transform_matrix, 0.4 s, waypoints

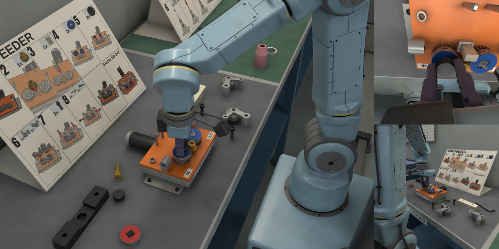R 347 219 83, 0 0 -100, 28 -96 0, 24. Camera 63 773 698, 33 -68 -66, -91 -41 -3
matrix: 0.959 0.285 0.001 0.347 0.285 -0.959 0.000 0.219 0.000 0.000 -1.000 0.083; gripper: 0.024

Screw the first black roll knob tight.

matrix: 0.891 -0.454 0.000 0.356 -0.454 -0.891 -0.001 0.218 0.001 0.000 -1.000 0.083; gripper: 0.016
